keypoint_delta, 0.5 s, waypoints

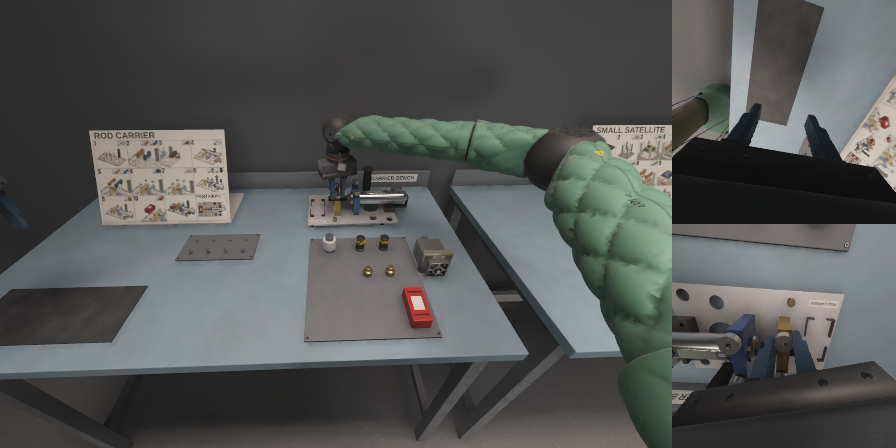R 6 451 732, 0 100 0, -94 0 -34, 23. L -634 324 377, 0 100 0, -6 0 100, 62. Base. Head 0 38. Camera 539, 0 62 79, 100 0 0

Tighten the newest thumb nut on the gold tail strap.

R500500501474501470526501526 L500500500 B500500500
